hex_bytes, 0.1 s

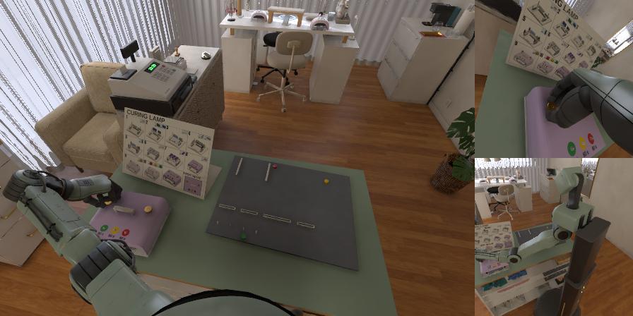R -471 706 468, 2 100 2, 72 -3 69, 18, tips 19 38 148, 31 75 150, 8 75 150, -13 51 67. Base. Camera 816, 0 72 70, 100 0 0

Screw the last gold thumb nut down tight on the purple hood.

8008008008018047A1DC97FA7E4808806815808800800800800800800800800800
